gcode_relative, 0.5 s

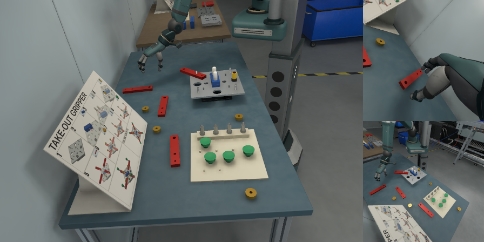R 434 487 102, 17 15 -97, 56 80 22, 70, tips 15 4 124, 24 89 126, 6 90 125. Base. Camera -362 1382 642, 47 -65 -59, -85 -52 -11

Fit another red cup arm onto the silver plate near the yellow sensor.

G91 G1 X48.3 Y24.2 Z-44.6 A4.3 B0.1 C-4.2 S70.4
